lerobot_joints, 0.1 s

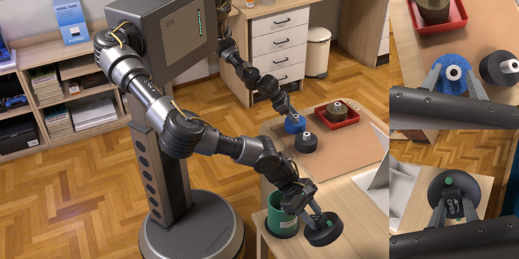R joints 75 19 -106 67 -32 -27 -47, 729 -156 955, 61 10 -79, -2 -99 -14, 32. L joints -26 26 -12 107 22 -52 -142, 338 428 806, 51 31 -80, 52 -85 0, 52. Torso joints 906. Base. Camera 1030 -922 1951, -55 56 -62, 76 64 -10
{"right_j1.pos": 74.6, "right_j2.pos": 19.0, "right_j3.pos": -106.2, "right_j4.pos": 66.5, "right_j5.pos": -32.3, "right_j6.pos": -27.4, "right_j7.pos": -47.3, "right_grip.pos": 29, "left_j1.pos": -26.1, "left_j2.pos": 26.3, "left_j3.pos": -12.3, "left_j4.pos": 107.2, "left_j5.pos": 21.8, "left_j6.pos": -51.9, "left_j7.pos": -141.7, "left_grip.pos": 47, "t1.pos": 905.9, "forward.pos": 0.0, "left.pos": 0.0, "turn_left.pos": 0.0}

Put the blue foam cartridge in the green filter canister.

{"right_j1.pos": 74.7, "right_j2.pos": 19.1, "right_j3.pos": -106.2, "right_j4.pos": 66.8, "right_j5.pos": -32.2, "right_j6.pos": -27.6, "right_j7.pos": -47.3, "right_grip.pos": 18, "left_j1.pos": -25.8, "left_j2.pos": 26.2, "left_j3.pos": -12.5, "left_j4.pos": 106.2, "left_j5.pos": 21.7, "left_j6.pos": -51.2, "left_j7.pos": -141.6, "left_grip.pos": 47, "t1.pos": 906.0, "forward.pos": 0.0, "left.pos": 0.0, "turn_left.pos": 0.0}
